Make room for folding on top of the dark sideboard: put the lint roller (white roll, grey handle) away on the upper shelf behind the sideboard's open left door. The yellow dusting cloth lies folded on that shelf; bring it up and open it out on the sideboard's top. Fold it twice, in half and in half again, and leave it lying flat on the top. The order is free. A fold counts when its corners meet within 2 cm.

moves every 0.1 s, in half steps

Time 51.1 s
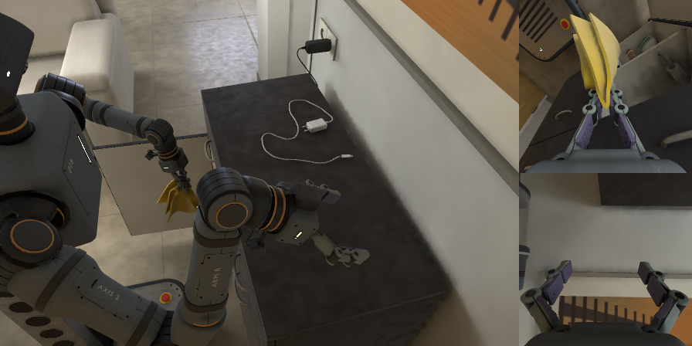C546 R531621337583553518478500598106e458665306 L431734459519598493535500594008e343668489

R496444499e500446500 L498444499e502448501
R496446499e500448500 L498446501e501450498
R498444499e500446500 L498444501e502448501
R498444499e500444500 L498444499e501448498
R499442498e500444500 L498442499e502448501
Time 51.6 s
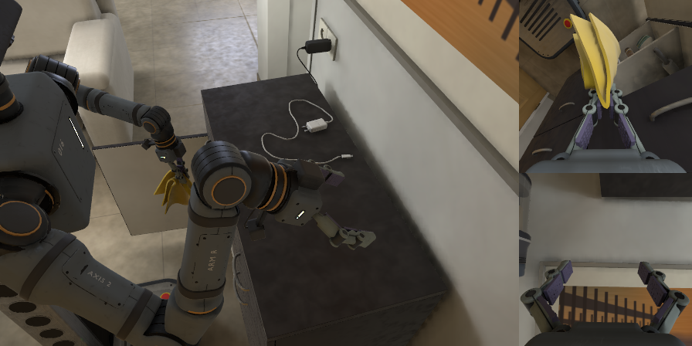C546 R531610337583553518479500598106e458653306 L431722459519598493535500594008e343656489

R498444499e500446500 L498444499e502448499
R499446498e499448498 L498446499e500454494
R498454499e495452495 L498454499e495466480
R496464499e493462494 L498464499e494476478
R496474499e495472497 L498474499e496484482
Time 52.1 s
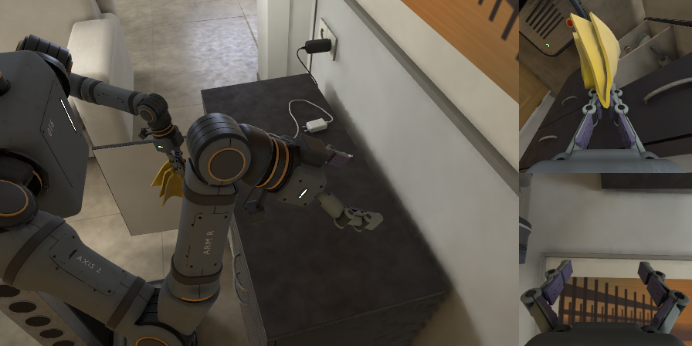C546 R531599337583553518479501598106e457643305 L431712459519598493535500594008e342647487

R496484499 L498484499
hold
hold
hold
hold
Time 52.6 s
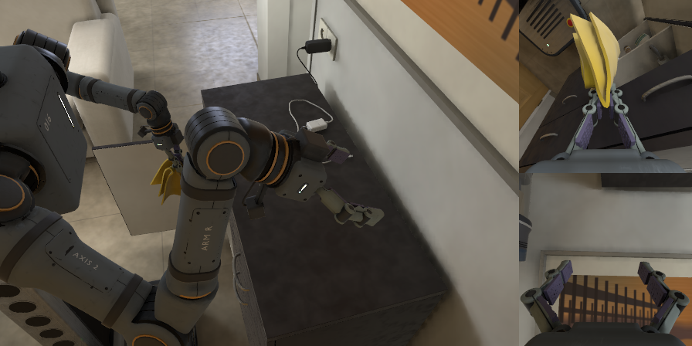C546 R531598337583553518479501598106e457641305 L431711459519598493535500594008e342646486

hold
L508470510491506512500
L517442521481512524500
L526414534473516532500
L527400538468518533500
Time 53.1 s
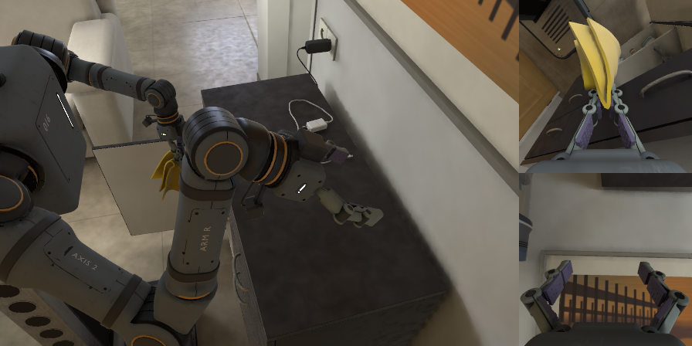C546 R531598336583553518479501598106e457641305 L433704461509598485539511591008e351639496

L526386542466516528500
R497496497 L523378545463514523500
L522372549462510517500
L523372554460508510500
L528374559462504502500
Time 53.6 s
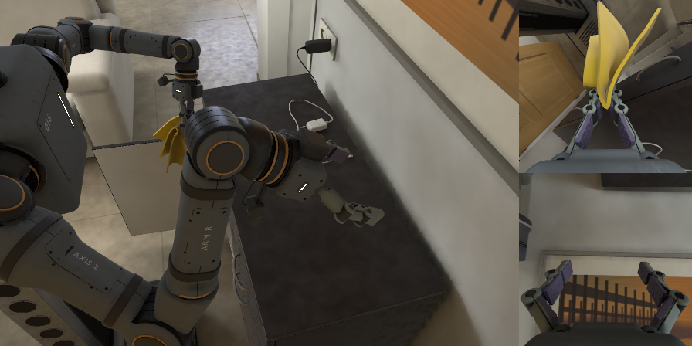C546 R531597337583553518479501598106e457641305 L439679471490591460543540581007e364623506

L532380565464500495500
L539388572469496485500
L543398580474494481500
L549410590482490474500
L553424597491488471500
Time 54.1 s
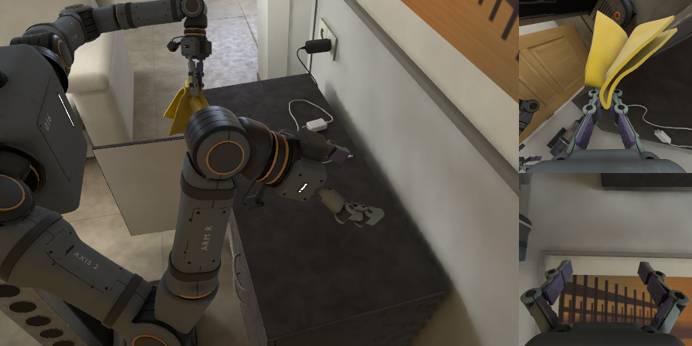C546 R531598337583553518479501598106e457641305 L449656487500581442546552572007e368617508

L557440606500484469500
L557454612508484469500
L560468615517482474500
L561480620523482475500
L558492623530480481500
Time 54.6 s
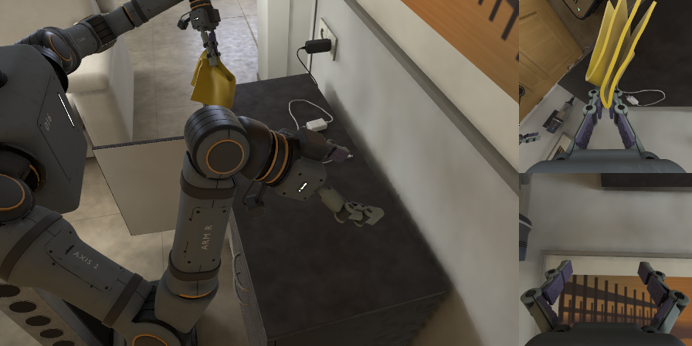C546 R531597337583553518479501598106e457641305 L460647509521582446547540579008e379625506

L553500626535480485500
L547506628540480490500
L540510631544480497500
L529516624544484507500
L521524607541488515500
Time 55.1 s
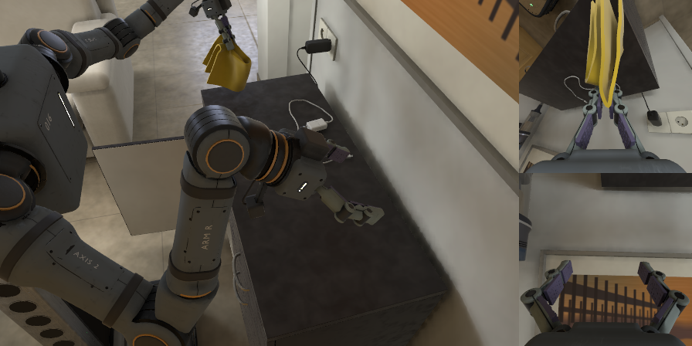C546 R531597337583553518479501598106e457641305 L472649539534590474537513592008e396626503

L508536564535492518500
L497550520527494515500
L484562473
L475570439
L470574419
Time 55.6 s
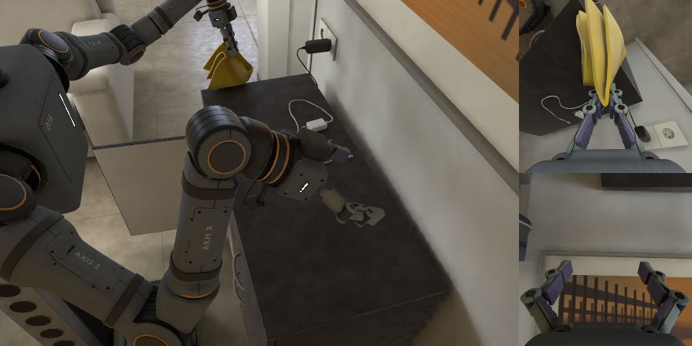C546 R531598337583553518479501598106e457641305 L472660544526596492532500595008e395631501

L468574411
L466574408
L469574407
L470572411
L472566420
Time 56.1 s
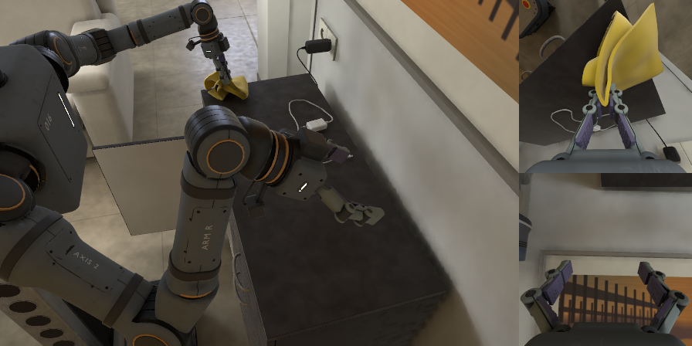C546 R531597337583553518479501598106e457641305 L465677525526596492532499595008e374632504

L477554438
L483540456
L488522474
hold
hold
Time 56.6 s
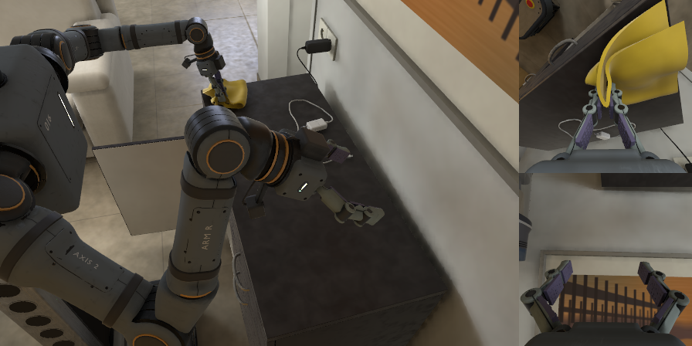C546 R531597337583553518479501598106e457641305 L462685516526596491533500595008e368629504

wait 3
L497498497
hold
hold
L487498494501484502500
L477500492502470507500
L470502488502460509500
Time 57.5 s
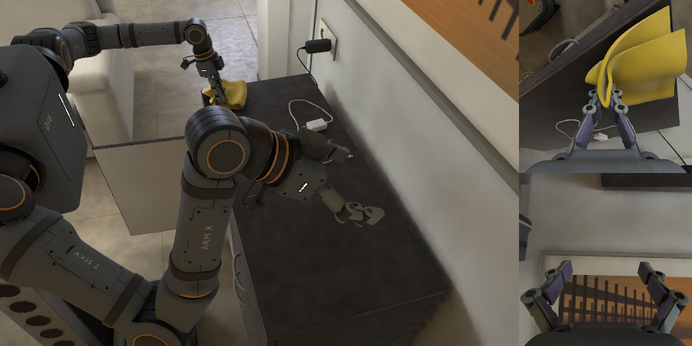C546 R531598337583553518479501598106e457641305 L461685516525597493526500597007e366626505

L470504488502458509500
L477502492501470504500
hold
hold
hold
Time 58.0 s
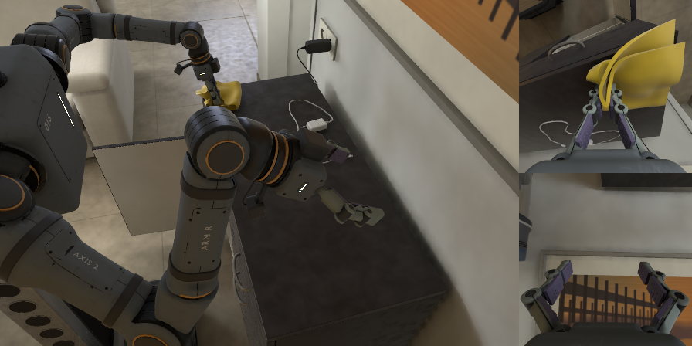C546 R531597337583553518479501598106e457641305 L458686514523597499507500600007e364617507

hold
L498500499
hold
L499500498
L499500498500500500515
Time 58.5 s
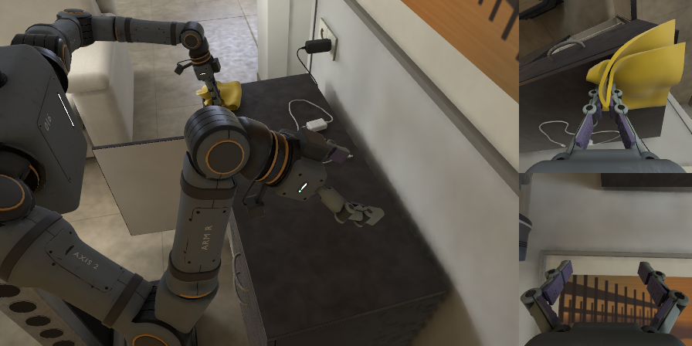C546 R531597337583553518479501598106e457641305 L458686515523597498507500600007e364619507

hold
L496502499
hold
hold
L496498499
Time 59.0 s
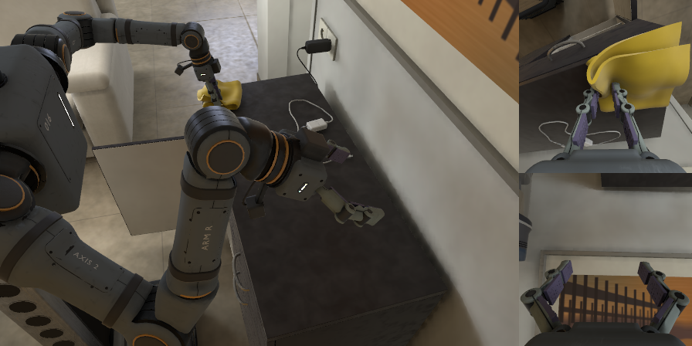C546 R531597337583553518479501598106e457641305 L458687514523597498507500600022e365621507

L496498499500498500522
L496496499
L496490499500500500500
L496470499
L496448499499500502500
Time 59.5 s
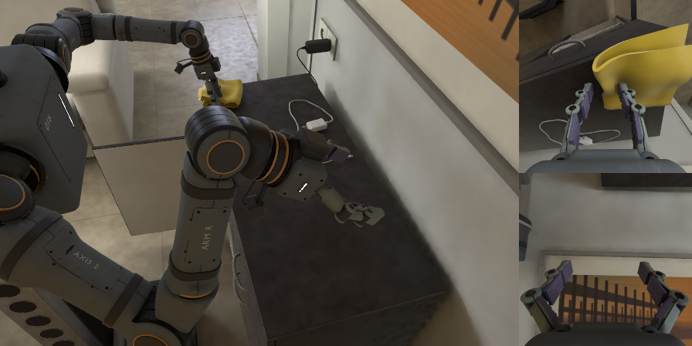C546 R531598337583553518479501598106e457641305 L458685515522597498507500600044e365619507

L498432499500500506500
L499428498500500508500
L497448497
L494472498499500504500
hold
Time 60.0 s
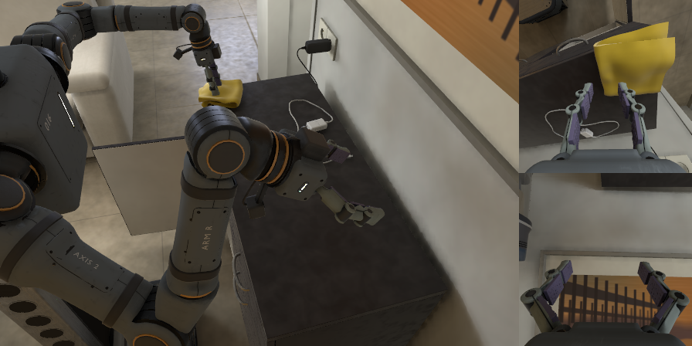C546 R531597337583553518479501598106e457641305 L458674515518598498507501600044e366615508

hold
hold
hold
L497500503495528503500
L497502510490558506497
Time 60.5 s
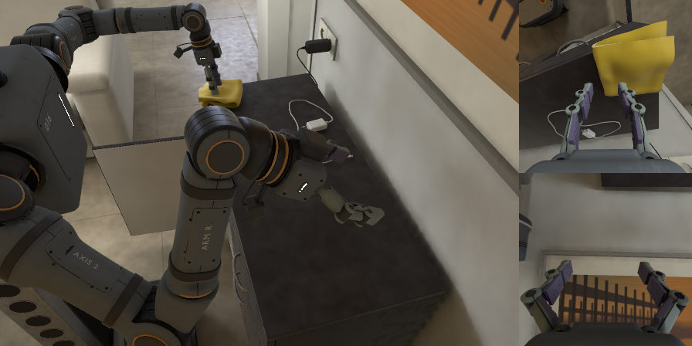C546 R531597337583553518479501598106e457641305 L458674515517598495514502599044e367618508

L492502514485580502497
L485500519484588498500
L474496526486588490500
L466490528486586484500
L461488529487586480500
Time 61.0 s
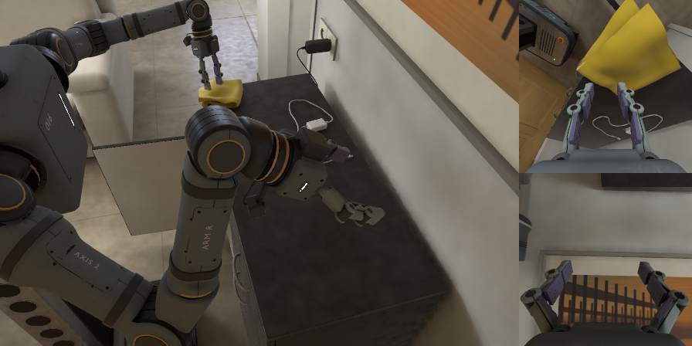C546 R531597337583553518479501598106e457641305 L454673521512596475570510571041e372627505

L458488526485586477500
L458490524486584476500
L459490520486580476500
L470492511491556481500
L482494504
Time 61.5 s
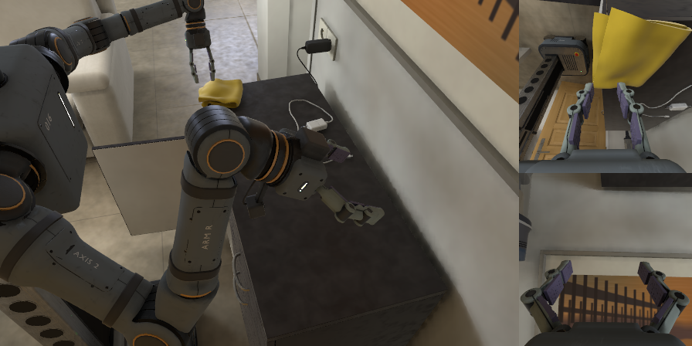C546 R531597337583553518479501598106e457641305 L447672526509591459597500523041e372625506

L490498497499510498500
L495498497
hold
hold
L486528505501508496513
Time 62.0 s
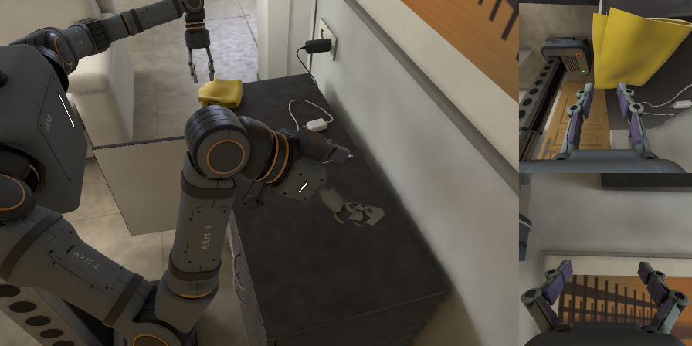C546 R531597337583553518479501598106e457641305 L447672526509591459598500521041e373625506

L478560511502516492514
L477580510502516492500
L486574507501510496500
L494554500
L499532498502502501482
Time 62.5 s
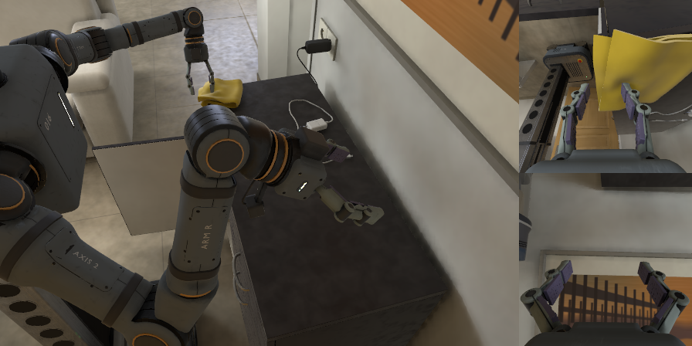C546 R531597337583553518479501598106e457641305 L444686528508590458599497513055e373631504

L501514496
L505504497502500501468
L511502499
L515500500500500500461
L516502502
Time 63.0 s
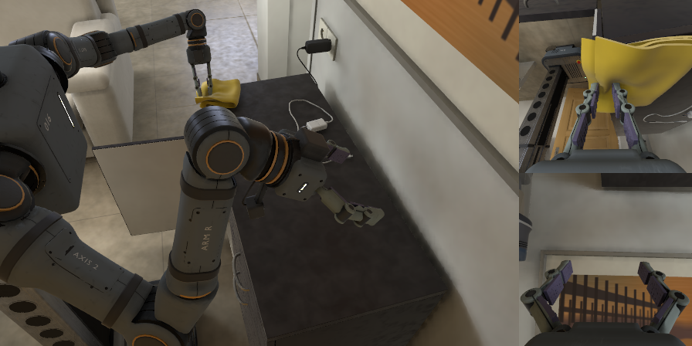C546 R531597337583553518479501598106e457641305 L446687528509591459599496512016e376634503

L516502500500500500490
L515502500500500500495
L515502500500500500495
L513502499500500500494
L508502500500500500494
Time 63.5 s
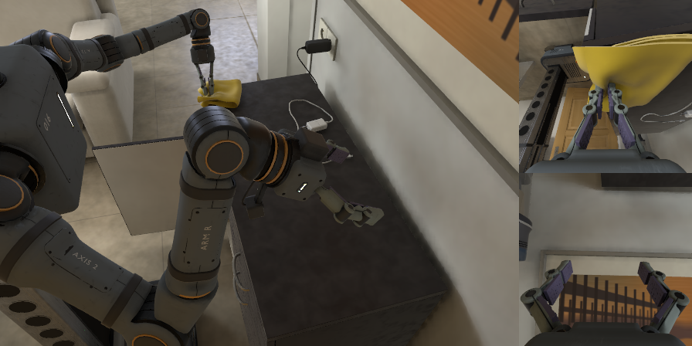C546 R531597337583553518479501598106e457641305 L449687528509590458599496512007e381636501

L504502499
hold
L501502498502498501500
hold
hold
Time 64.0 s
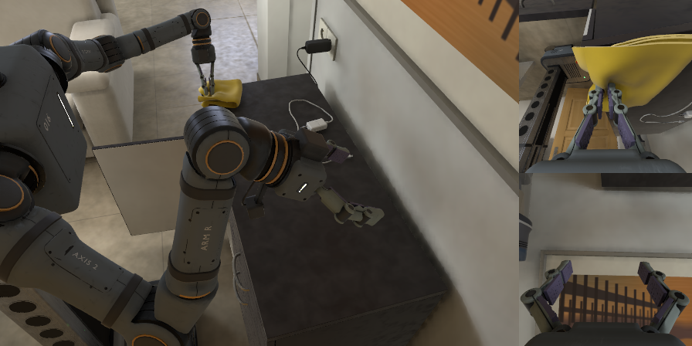C546 R531597336583553518479501598106e457641305 L450687528508591459599497513007e381637501

L500502500500500500500
hold
hold
hold
hold
L522464502506498500500
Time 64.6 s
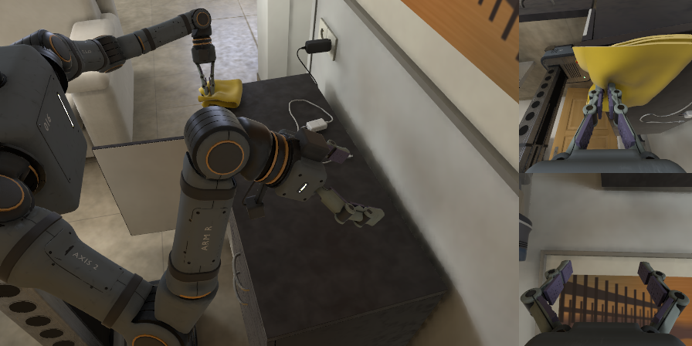C546 R531597336583553518479500598106e457641305 L450687528508591458599497512007e382637501

L548428507513494497500
L574400509517492492500
L586394512516490488500
L599408518506490487500
L608430523495492488500
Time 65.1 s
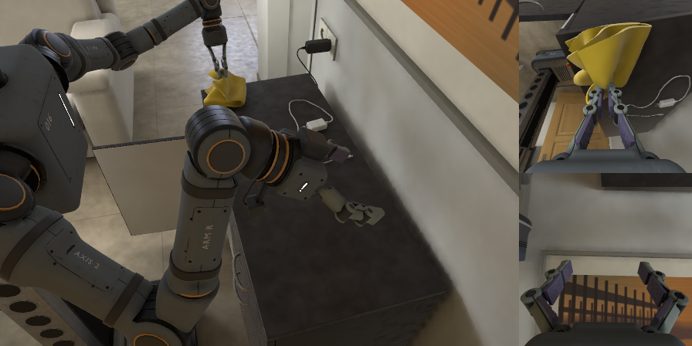C546 R531597337583553518479501598106e457641305 L465670531515593467598490517006e394634500

L611458519496496493500
L605480511506498500500
L592500506526498505500
L581512505538498506500
L575526506543496501500
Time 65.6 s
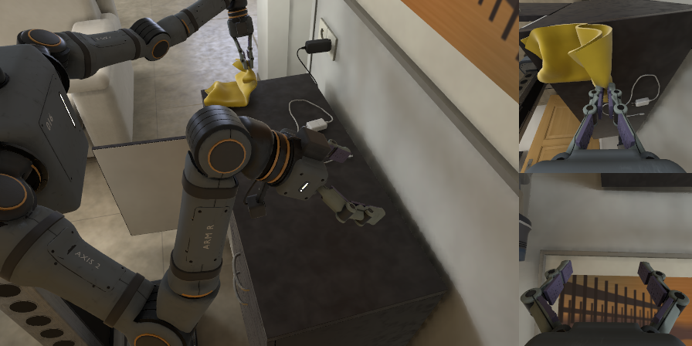C546 R531598337583553518479501598106e457641305 L486666535516595473598488519006e419621492

L572536509539494494500
L572554511530492481500
L569568512522492471500
L560572510522494473500
L548566507527496482500
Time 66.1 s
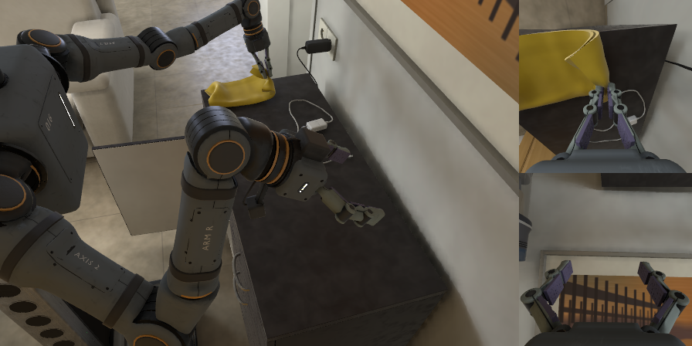C546 R531598337583553518479501598106e457641305 L502677537528596495594473519006e423626487

L539560502533498492500
L532554498535500499500
L519538499527500501500
L507520498515500500516
L498508499
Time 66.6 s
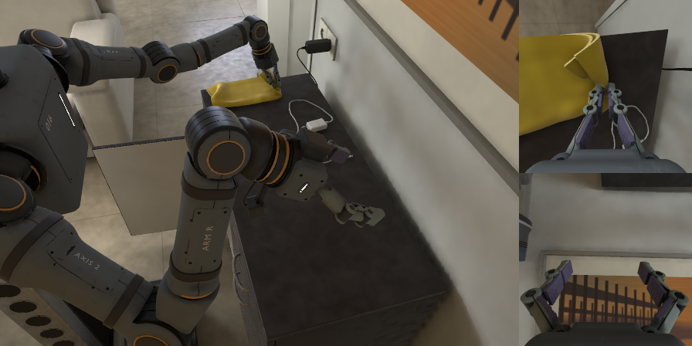C546 R531598337583553518479500598106e457641305 L508687537530594513594468514006e424633482

hold
L496502499
hold
hold
L496500499500500500522
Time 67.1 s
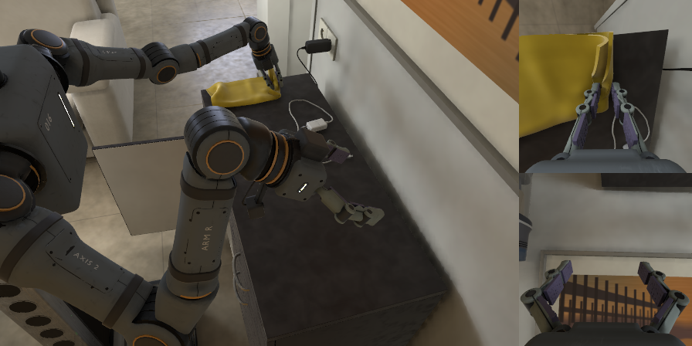C546 R531597336583553518479501598106e457641305 L508687537531594514594468514022e424633482

L496498499
L496490499
L496456499
L497420497
L497392497499500502500
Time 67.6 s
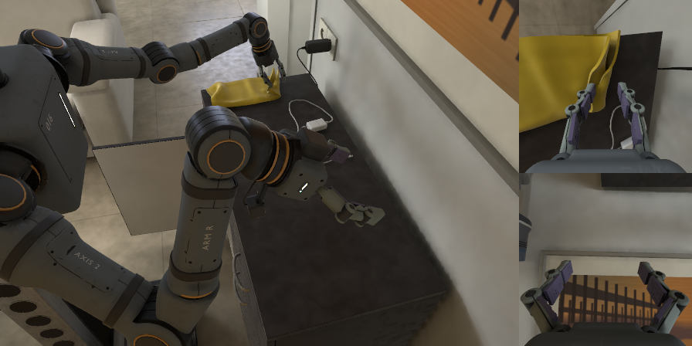C546 R531598337583553518479501598106e457641305 L508682537531594514594468514044e424633482

L497388497
L497416497
hold
hold
hold
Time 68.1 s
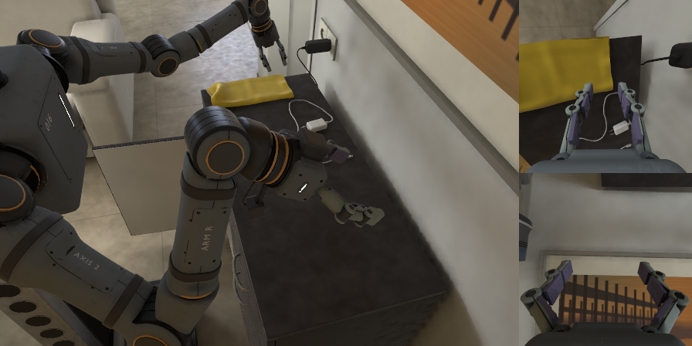C546 R531597337583553518479501598106e457641305 L508667537530595514594468514044e425629483

hold
hold
L491498502491472495500
L484502504482444491500
L478504506476422489500
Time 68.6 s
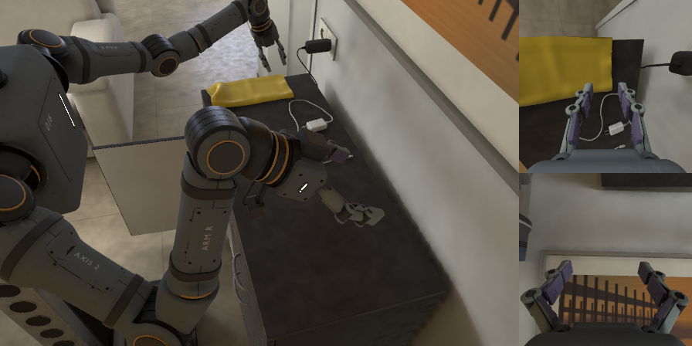C546 R531598337583553518479501598106e457641305 L507667538530595513590468528044e425629484

L476506506472416488500
L478504506472416488500
L478504506472416488500
L478504506472416488500
L478506506472416490500
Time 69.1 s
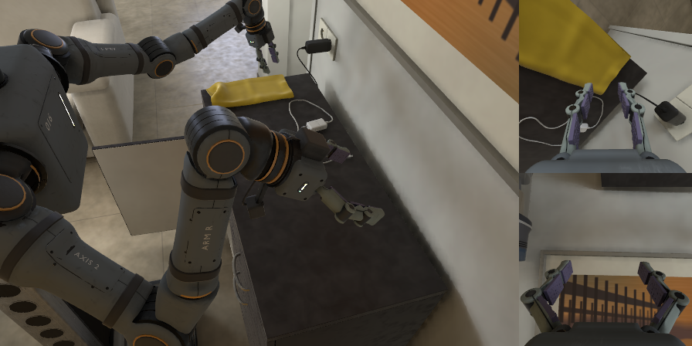C546 R531597337583553518479501598106e457641305 L503669539530595512553473580044e421632486

L478506506472416490500
L478504506472414490500
L476504506474414489500
L476504506474414489500
L476504506472416488500
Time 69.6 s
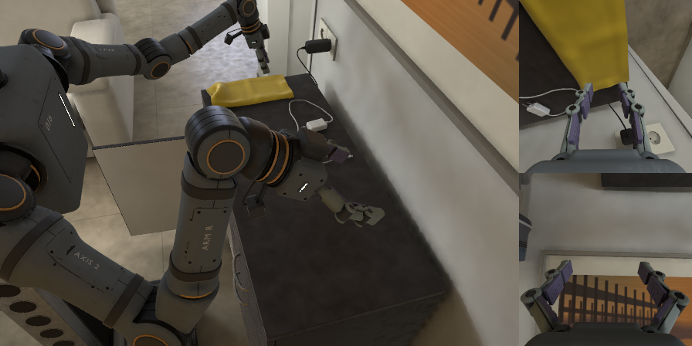C546 R531597337583553518479501598106e457641305 L499670541529595512493490599044e417634488

L478504506472416488500
L478504506472416488500
L478506506472416490500
L478504506472414490500
L478504506472414490500
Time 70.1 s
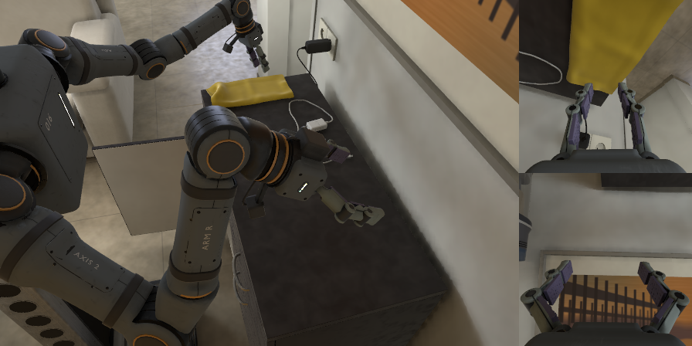C546 R531597337583553518479501598106e457641305 L495672543530595510436512576044e413635490

L478504505473416491500
L478504506474416489500
L476506506474416489500
L478506506472414488500
L478504506472414490500
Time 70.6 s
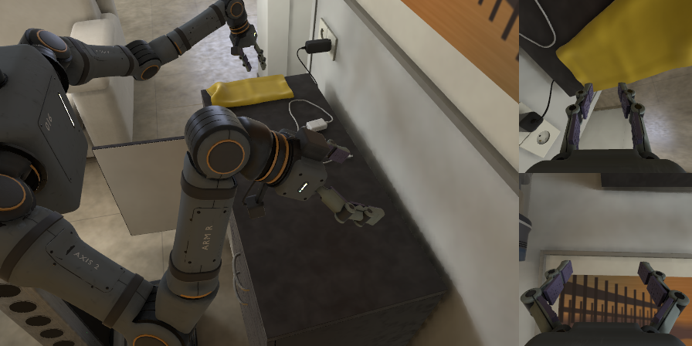C546 R531597337583553518479501598106e457641305 L490673545530595510406528520044e408637492

L478502506472416490500
L476504506472416490500
L476504506473416491500
L478504506473414491500
L478504505472414490500
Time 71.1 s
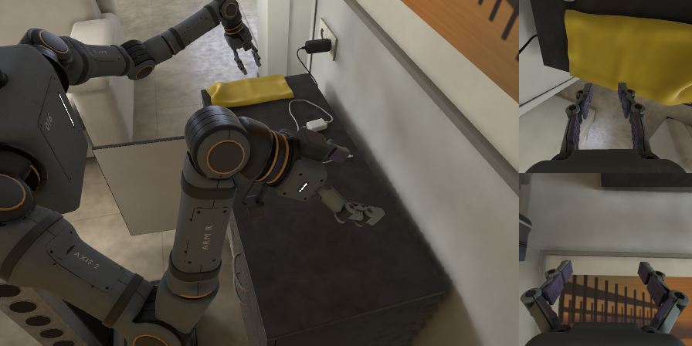C546 R531597337583553518479501598106e457641305 L486675547530595510416531455044e404638494

L478504505472414488500
L476504506472416490500
L478504506473416491500
L478504506473416491500
L478504505473414491500
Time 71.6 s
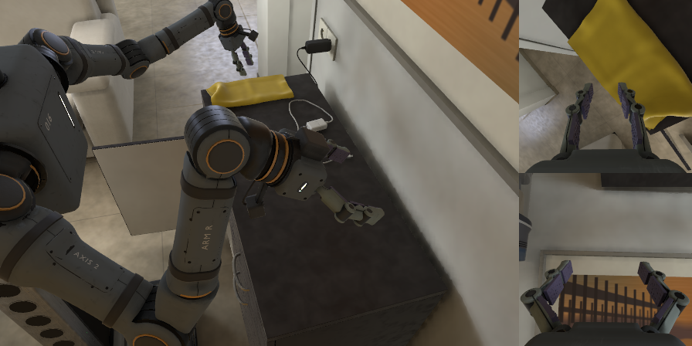C546 R531597337583553518479501598106e457641305 L482676549531595510462522410044e399638496

L476504504472414490500
L476504506472416490500
L478502506473420491500
L484502504481444493500
L491498502491470495500
